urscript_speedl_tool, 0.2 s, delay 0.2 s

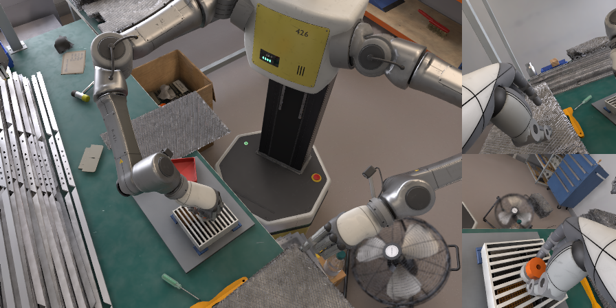R -48 952 479, 0 100 0, 99 0 -11, 23, tips 14 23 134, 16 78 135, 7 47 80, -11 44 71. L 203 808 330, -52 85 -7, 70 47 54, 23, tips 14 -23 134, 16 -78 135, 7 -47 80, -11 -43 72. Base. Camera 1026, 2 82 58, 100 -2 0

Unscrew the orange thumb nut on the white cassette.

speedl(in_tool([0.000, 0.000, 0.000, 0.00, 0.00, 0.00]), a=5) # right
rq_move(216) # right
set_thumb([0.003, 0.031, 0.000]) # right
set_index([0.001, -0.014, 0.000]) # right
set_middle([0.000, 0.000, 0.000]) # right
set_ring([0.000, 0.000, 0.000]) # right
speedl(in_tool([0.000, 0.000, 0.000, 0.00, 0.00, 0.00]), a=5) # left
rq_move(198) # left
set_thumb([0.000, 0.000, 0.000]) # left
set_index([0.000, 0.000, 0.000]) # left
set_middle([0.000, 0.000, 0.000]) # left
set_ring([0.000, 0.000, 0.000]) # left
set_base([0.000, 0.000, 0.00])
